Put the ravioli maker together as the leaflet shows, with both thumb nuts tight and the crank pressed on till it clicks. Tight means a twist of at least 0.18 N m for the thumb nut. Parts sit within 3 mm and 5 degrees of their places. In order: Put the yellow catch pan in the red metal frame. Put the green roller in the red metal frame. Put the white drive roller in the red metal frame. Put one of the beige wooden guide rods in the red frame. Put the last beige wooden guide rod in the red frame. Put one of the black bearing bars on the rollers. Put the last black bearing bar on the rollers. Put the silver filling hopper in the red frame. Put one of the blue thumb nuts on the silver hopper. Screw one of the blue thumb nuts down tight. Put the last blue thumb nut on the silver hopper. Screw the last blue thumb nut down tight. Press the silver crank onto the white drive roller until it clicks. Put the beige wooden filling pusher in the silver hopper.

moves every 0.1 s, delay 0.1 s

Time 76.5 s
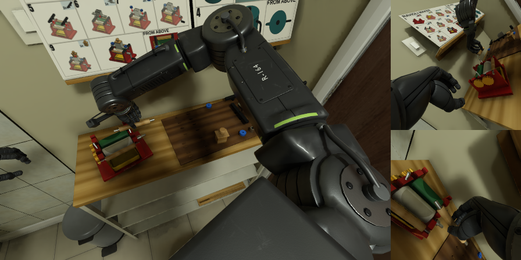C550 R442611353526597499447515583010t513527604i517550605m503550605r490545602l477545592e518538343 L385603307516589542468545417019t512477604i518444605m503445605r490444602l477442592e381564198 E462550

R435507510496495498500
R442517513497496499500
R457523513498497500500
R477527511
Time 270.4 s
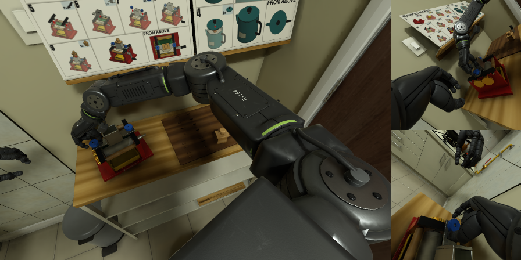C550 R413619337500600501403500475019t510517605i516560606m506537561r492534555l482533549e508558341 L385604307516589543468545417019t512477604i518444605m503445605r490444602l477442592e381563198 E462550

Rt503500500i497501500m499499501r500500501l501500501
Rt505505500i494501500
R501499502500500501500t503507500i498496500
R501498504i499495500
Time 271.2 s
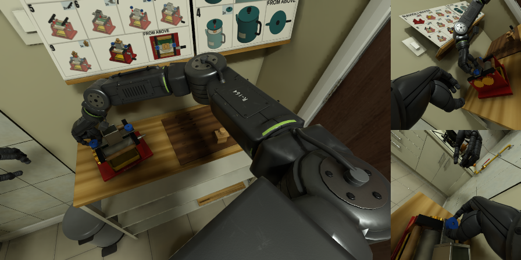C550 R413618338499600501403500475014t513520605i513557606m505536562r492534555l483533550e508558341 L385604307516589543468546417019t512477604i518444605m503445605r490444602l477442592e381563198 E462550

R502500500500504501500t505541479i507463479m500500497
R502499500499509501500i506464479l500500498
R501499500499513501500m500500497r500500498l500500498
R501499500500514500500r500500498e498486500
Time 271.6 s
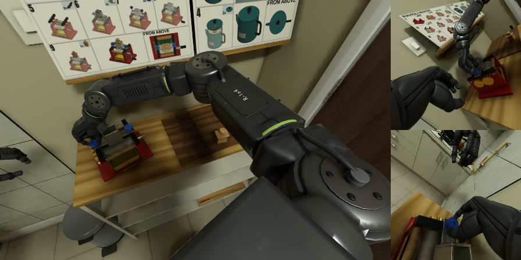C550 R413619338499600500402499481010t513523604i513555605m505536559r492534553l482533548e508558341 L385604307516589543468546417019t512477604i518444605m503445605r490444602l477442592e381563198 E462550

R501499500500514500500m500500497r500500498l500500498
R502499500500514500500
R502499500500515500500m500500497r500500498l500501498
R502499500500515500500
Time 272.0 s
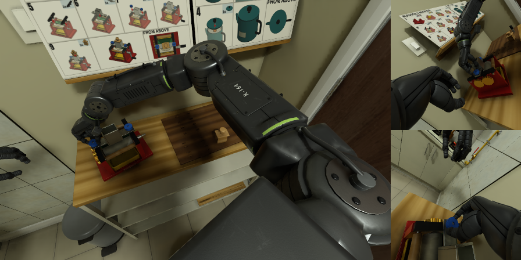C550 R413618338499600500400499500010t513523604i513555605m505536556r492534550l482533545e508551341 L385603307516589542468545417019t512477604i518444605m503445605r490444602l477442592e381563198 E462550

R502499500500515500500
R501499501500515500500m500501498r500501498l500501498
R501499501500515500500
R502499500500515500500
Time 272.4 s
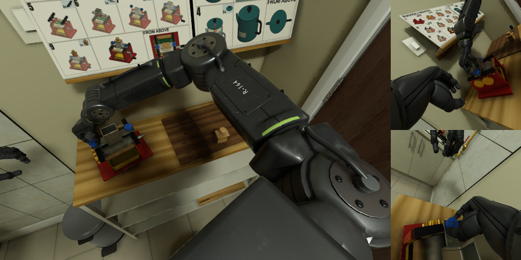C550 R413618339499600500401499517011t513523604i513555605m505537553r492535548l482535543e507548340 L385603307516589543468546417019t512477604i518444605m503445605r490444602l477442592e381563198 E462550

R502499500500515500500
R501499500500515501500
R501499500500515501500r500501499
R501499500500515500500
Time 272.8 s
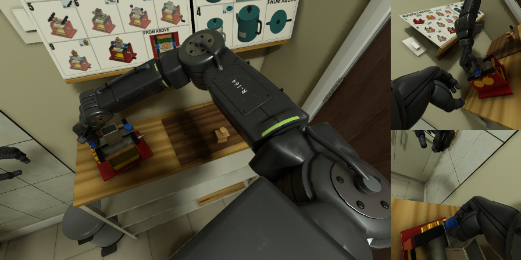C550 R413618338499600500405499532011t514523605i513555605m505537553r492535547l482535543e506547340 L385603307516589543468546417019t512477604i518444605m503445605r490444602l477442592e381563198 E462550

R501499500500514500500
R501499500500514500500
R501499500500515500500
R501499500500515500500e492498496
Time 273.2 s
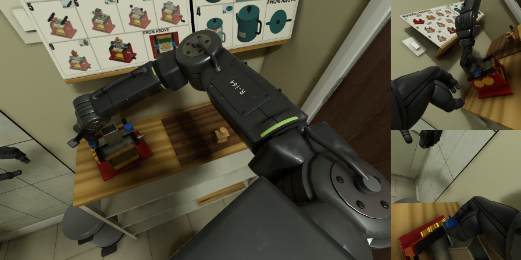C550 R413618338499600500412499548011t514523605i513555605m505537553r492536547l482535543e505547339 L385603307516589543468546417019t512477604i518444605m503445605r490444602l477442592e381563198 E462550

R501499500500511500500
hold
hold
hold
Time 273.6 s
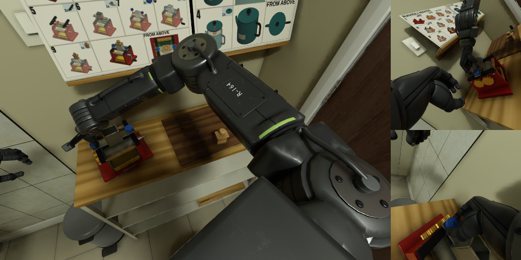C550 R413620338499600500418499558011t513523605i513555605m505537553r492536547l482535543e503548338 L385605307516589543468546417019t512477604i518444605m503445605r490444602l477442592e381564198 E462550

Rt504535484i506468484
Rt501516495i502485495
Rt500499500i500501500
Rt500499500
Rt500499500i500502500
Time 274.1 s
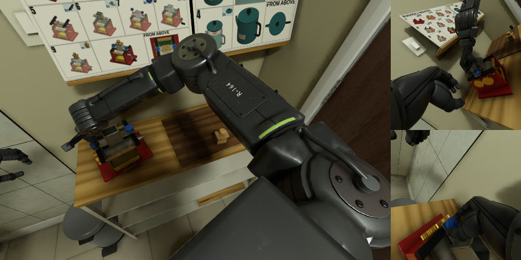C550 R413620338499600500419499558013t513521605i513556605m505537553r492536547l482535543e503548338 L385605307516589543468546417019t512477604i518444605m503445605r490444602l477442592e381564198 E462550

Rt500499500i500502500
R502499500t500497499i500504500
Rt500493499i500507500m500499504r500498502l500499501
Rt499495500i500505500m500500505r500498505l500498504
Rm500501506r500499504l500499503
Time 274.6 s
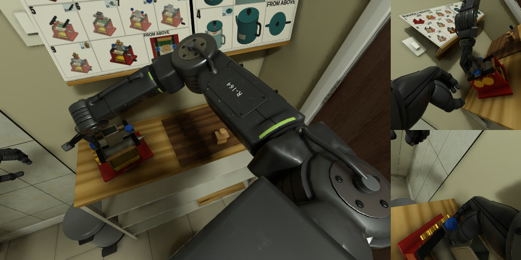C550 R413619339499600500418499558020t513517604i513561605m505537553r492535547l482535543e503548338 L385605307516589543468546417019t512477604i518444605m503445605r490444602l477442592e381564198 E462550

Rt499500500m500500505r500500503l501499505
Rt500501500m500499504r500501503
Rm500499503l500500503
R501499500500496500500r500500503
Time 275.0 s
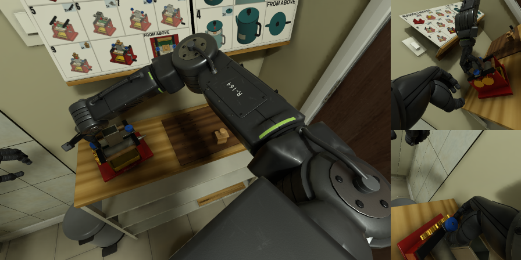C550 R413619339499600500418499558024t513514604i513564605m505537561r492534552l482533548e503548338 L385605307516589543468546417019t512477604i518444605m503445605r490444602l477442592e381564198 E462550

R501499500500490500500l500500501
R502499500500484500500
R502499500500479500500
R502499500500477500500
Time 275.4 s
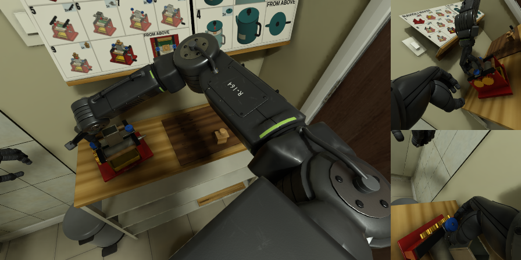C550 R413619339499600500412499547023t513515604i513564605m505536562r492534555l482533550e505548339 L385605307516589543468546417019t512477604i518444605m503445605r490444602l477442592e381564198 E462550

R501499499500476501500
R502499500500476501500
R502499500500476501500
R501499500500476500500
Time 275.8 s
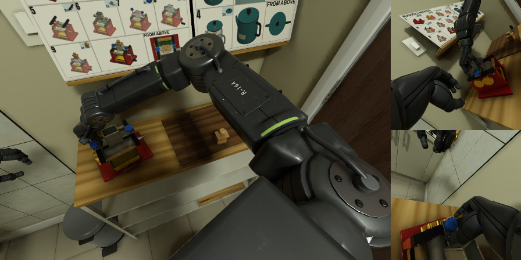C550 R413619339499600500403499525023t513515604i513564605m505536562r492534555l482533550e507549340 L385605307516589543468546417019t512477604i518444605m503445605r490444602l477442592e381564198 E462550

R501499500500477500500
R501500500500477500500
R502500499500477500500
R502500499500480501500
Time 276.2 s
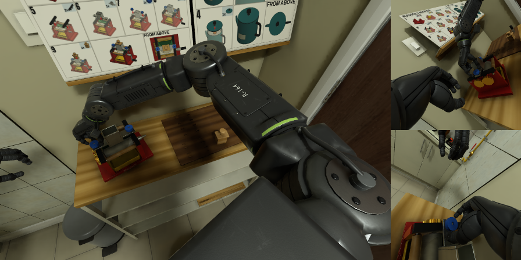C550 R413619339500600500400500497023t513515604i513564605m505536562r492534555l482533550e508553341 L385605307516589543468545417019t512477604i518444605m503445605r490444602l477442592e381564198 E462550

R502499499501483501500
R502499499501489501500
R502500499500494500500
R502500500
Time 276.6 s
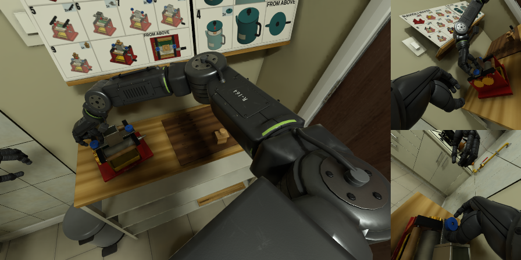C550 R413619338499600501403499476022t513516605i513564605m505536562r492534555l482533550e508559341 L385605307516589543468546417019t512477604i518444605m503445605r490444602l477442592e381564198 E462550

hold
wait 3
Rt500501500i500498500
Rt500505500i500495500
Rt499505500
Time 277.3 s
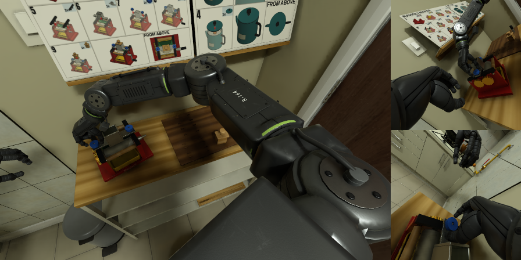C550 R413619338499600500403500475021t513516604i513564605m505536562r492534555l482533550e508559341 L385605307516589543468546417019t512477604i518444605m503445605r490444602l477442592e381564198 E462550

Rt499504500i499495500
Rt500504500i500495500
Rt500504500i500494500
Rt500502499i500497499
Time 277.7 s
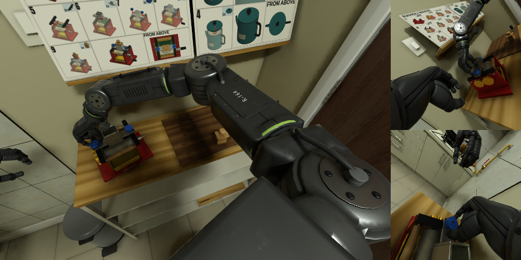C550 R413619338499600500403499475013t513521604i512558605m505536562r492534555l482533550e508559341 L385605307516589543468546417019t512477604i518444605m503445605r490444602l477442592e381564198 E462550

Rt500506498i501493498m500500499r500500499l500500499
Rt501509497i502490497m500500497r500500497l500500498
Rt501509498l501500498
Ri501491498m500500497l501500498
Rm500500497r500500498l501500498
Rr500500498l500500498
Rm500500497r500500498l500500498
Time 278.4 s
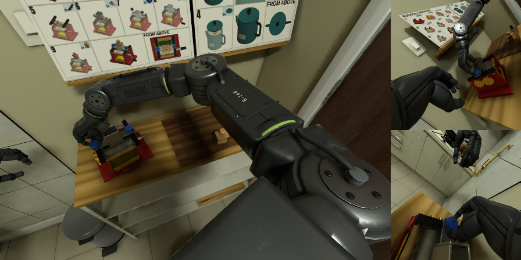C550 R413620338499600500403499475013t513522604i513557605m505536557r492534551l483533547e508559341 L385605307516589543468545417019t512477604i518444605m503445605r490444602l477442592e381564198 E462550

hold
Rm500500498r500500498l500500498
hold
Rm500501498r499501498l500501499
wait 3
Rr500501499l500501499
hold
hold
Rt501506499i501494499m500500501r500499501l500499501
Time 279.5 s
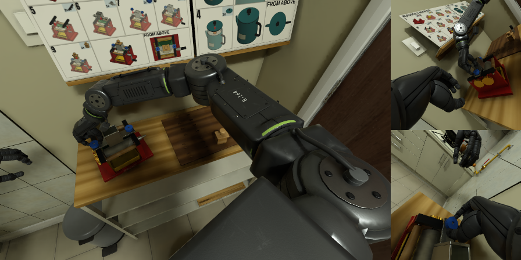C550 R413620338499600500403499475013t513521604i512557605m505537553r491535547l482535543e508559341 L385605307516589543468545417019t512477604i518444605m503445605r490444602l477442592e381564198 E462550

Rt500497500i500503500m500500502r500499502l500499502
Rt499495500i501505500
Rt494497500i505503500m500500502r500500502l501500502
Rt488501500i511499500m500500502r500500502
Rt485505500i514494500
Rt489508500i511493500m500500502r500500501l500500501
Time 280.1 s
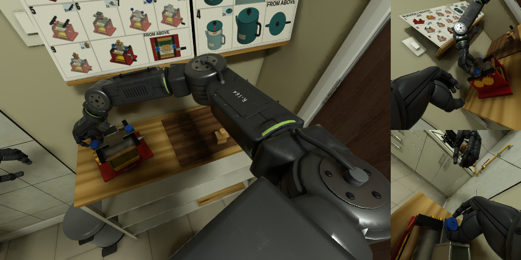C550 R413619338499600500403499475017t504519604i521560606m505537556r492534551l482534546e508559341 L385605307516589543468546417019t512477604i518444605m503445605r490444602l477442592e381564198 E462550

Rt497508500i504492500r500500501
Rt504510499i497491498r500500501
Rt508511499i493489497r500500501l500500501
Rt509506500i494492498m500500501
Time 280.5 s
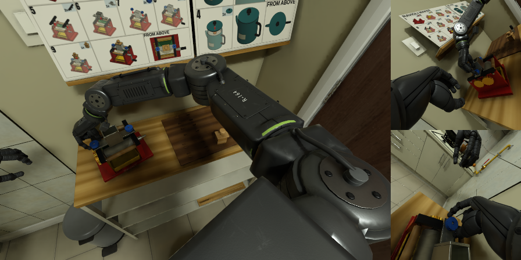C550 R413619338499600500403499475005t499527604i528552605m505537558r492534552l482534546e508559341 L385605307516589542468545417019t512477604i518444605m503445605r490444602l477442592e381564198 E462550

hold
Rt509505499i495493497
Rt509505499i493493497r500500501
Rt510505498i492493497
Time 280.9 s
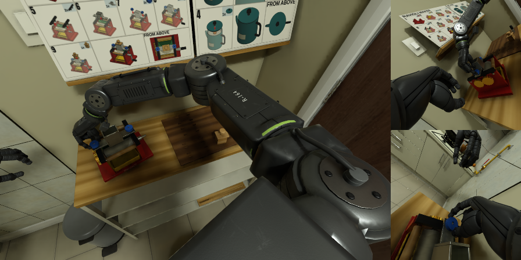C550 R413619338499600500403499475005t501527605i525553606m505537559r492534552l482534547e508559341 L385605307516589543468545417019t512477604i518444605m503445605r490444602l477442592e381564198 E462550

Rt511506498i493492497
Rt511507497i494491497
Rt510509497i495491497
Rt509510497
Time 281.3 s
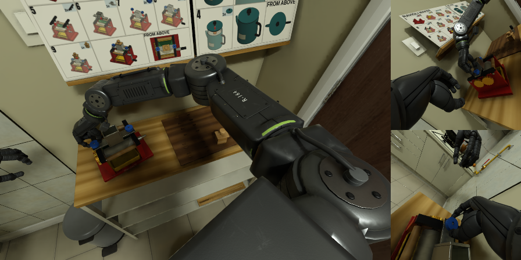C550 R413620338499600500403499475011t508523604i517556606m505537559r492534553l482534547e508559341 L385605307516589543468546417019t512477604i518444605m503445605r490444602l477442592e381564198 E462550

Rt504499500i497501500
Rt503496500i498504500
Rt503495500i499505500
Rt498496500i502503500
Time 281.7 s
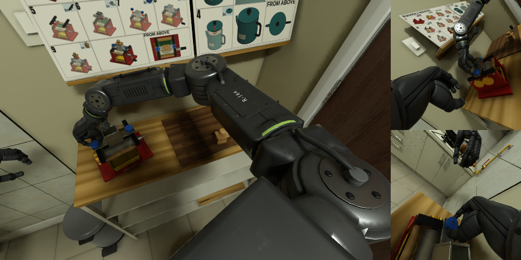C550 R413619338499600500403499475015t513521604i512559606m505537559r492534553l482534547e508559341 L385605307516589543468546417019t512477604i518444605m503445605r490444602l477442592e381564198 E462550

Rt490499500i508500500
Rt485504500i514495500
Rt484507500i514493500
Rt492508499i508492499
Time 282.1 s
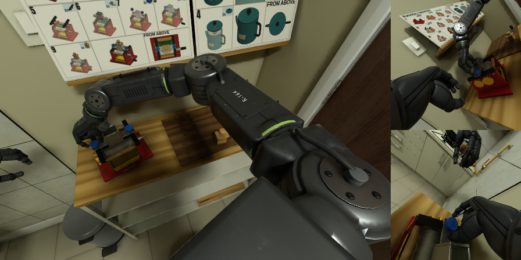C550 R413619339499600500403499475016t502519605i523559606m505537559r492534553l482534547e508559341 L385605307516589543468546417019t512477604i518444605m503445605r490444602l477442592e381564198 E462550

Rt501510499i500491498
Rt507511499i494489498
Rt508510499i493490497
Rt508505500i495492498
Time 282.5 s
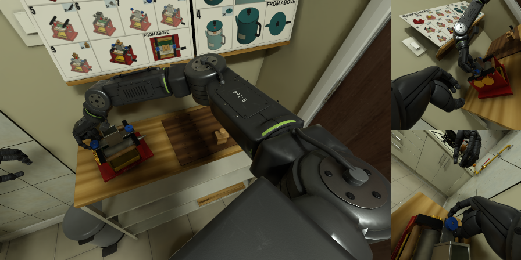C550 R413619338499600500403499475003t499529604i527551605m505537559r492534553l482534547e508559341 L385605307516589543468545417019t512477604i518444605m503445605r490444602l477442592e381564198 E462550

Ri495493498
Rt508505500
Rt508505499i494493497
Rt509505499
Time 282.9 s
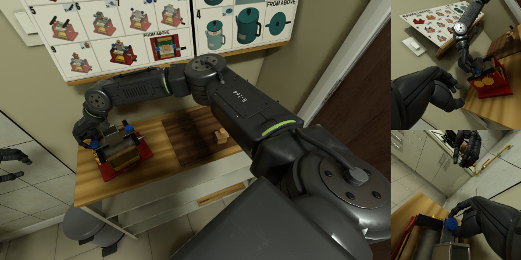C550 R413619338499600500403499475005t500528604i524552606m505537559r492534553l482534547e508559341 L385605307516589543468546417019t512477604i518444605m503445605r490444602l477442592e381564198 E462550

Rt510505499i495493497
Ri495493497
Rt510506499
hold
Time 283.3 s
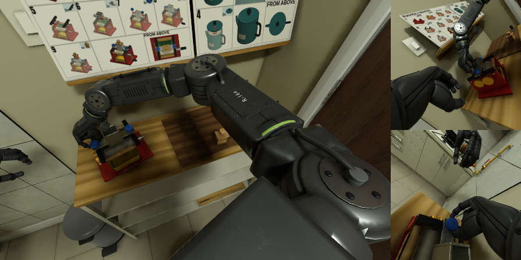C550 R413619338499600500403499474008t503525604i521555605m505537559r492534553l482534547e508559341 L385605307516589543468546417019t512477604i518444605m503445605r490444602l477442592e381564198 E462550

Rt502496500i500503500
Rt500493500i501505500
Rt499495500i502504500
Rt496498500i504501500
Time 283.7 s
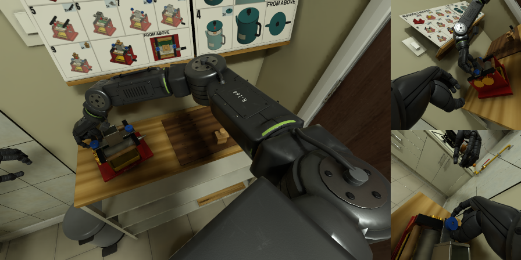C550 R413619339499600500403499475014t504521604i521558605m505537559r492534553l482534547e508559341 L385605307516589543468545417019t512477604i518444605m503445605r490444602l477442592e381564198 E462550

Rt494502500i506497500
Rt493505500i507495500
Rt496506500i504495500
Rt501507500i499493499
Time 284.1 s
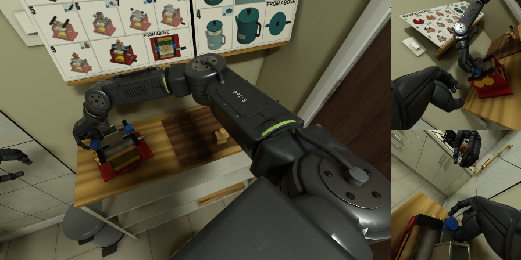C550 R413619339499600500403499475011t497523604i528556605m505537559r492534553l482534547e508559341 L385605307516589543468546417019t512477604i518444605m503445605r490444602l477442592e381564198 E462550

Rt507509500i495491498
Rt508510499i493489497
Rt508506500i494492498
Rt508505500
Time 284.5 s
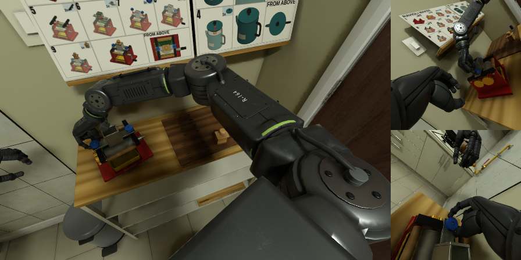C550 R413619338499600500403499475003t499529604i526552605m505537559r492534553l482534547e508559341 L385605307516589543468546417019t512477604i518444605m503445605r490444602l477442592e381564198 E462550

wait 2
Rt508505500i496492498
hold
Rt508505499i495492497
hold
Rt509505499
Rt501497501i500501500
Rt499495501i503503500
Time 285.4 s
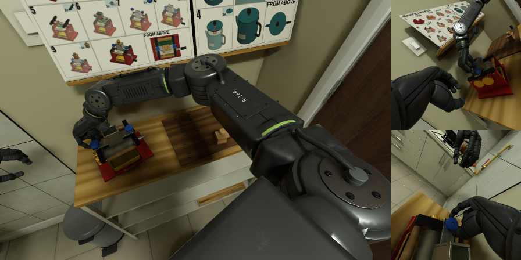C550 R413619338499600500403499474005t500528603i523553605m505537559r492534553l482534547e508559341 L385605307516589543468546417019t512477604i518444605m503445605r490444602l477442592e381564198 E462550

Rt498495501i503503500
Rt498497500i503501500
Rt497500500i502500500
Rt497502500i503498500
